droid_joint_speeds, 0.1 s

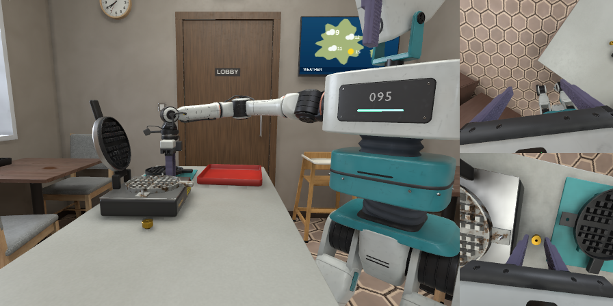R joints 113 91 -118 74 -88 84 -156, 347 -655 26, 0 1 -100, -65 -76 -1, 42. L joints 130 21 -95 62 -60 115 -134, 475 157 387, 0 0 -100, 0 -100 0, 128. Torso joints 333. Base. Camera 829 217 290, -67 -73 -15, -74 67 1

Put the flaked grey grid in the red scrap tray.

[0.03, 0.02, 0.23, 0.00, -0.09, 0.24, 1.20, 0.67, 0.00, -0.01, 0.00, -0.01, 0.00, 0.00, 0.00, 0.00, 0.000, 0.000, 0.000, 0.00]
